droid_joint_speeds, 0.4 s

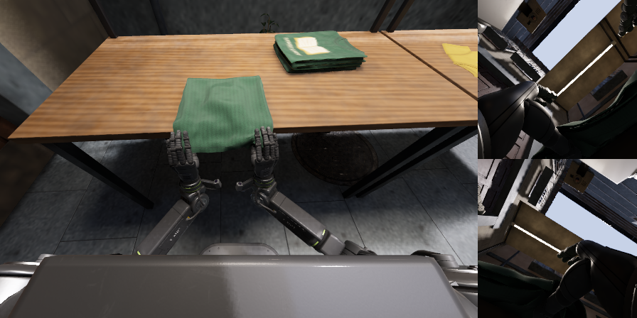R joints 6 21 -48 105 -147 -67 142, 418 -44 849, 85 23 48, -46 -13 88, 81, tips 13 -10 103, 18 89 104, 3 89 105, -11 90 103, -24 88 86. L joints -8 21 -31 112 -150 -67 137, 409 137 848, 88 6 48, 47 3 -88, 81, tips 12 10 103, 18 -89 104, 3 -89 105, -11 -90 103, -23 -87 86. Torso joints 522. Base. Head 0 56. Camera 123 0 1180, 56 0 -83, 0 -100 0

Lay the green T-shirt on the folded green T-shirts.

[0.06, 0.07, 0.01, 0.08, 0.21, 0.15, -0.08, 0.00, 0.000, 0.000, 0.000, 0.000, 0.000, 0.000, 0.000, 0.000, 0.000, 0.000, 0.000, 0.000, 0.000, 0.000, 0.000, 0.05, 0.10, 0.00, 0.07, 0.23, 0.15, -0.10, 0.00, 0.000, 0.000, 0.000, 0.000, 0.000, 0.000, 0.000, 0.000, 0.000, 0.000, 0.000, 0.000, 0.000, 0.000, 0.000, -0.001, 0.000, 0.000, 0.000, 0.00, 0.00]
